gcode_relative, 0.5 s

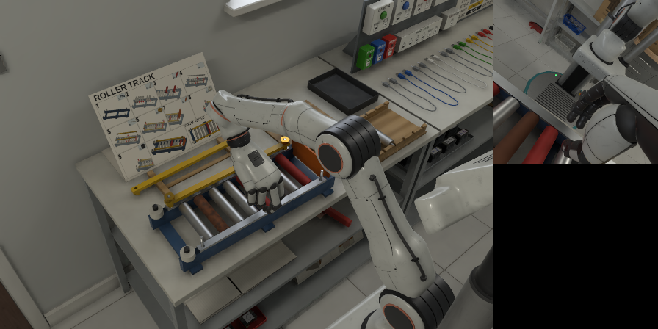R 561 10 109, 2 -1 -100, -100 -8 -2, 31, tips 21 40 177, 34 93 178, 9 93 178, -14 57 94, -31 56 85. Base. Camera -125 565 1106, 58 -42 -70, -59 -81 0

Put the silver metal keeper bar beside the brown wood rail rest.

G91 G1 X-6.1 Y-0.2 Z-1.0 A0.0 B-0.1 C-3.0 S31.5
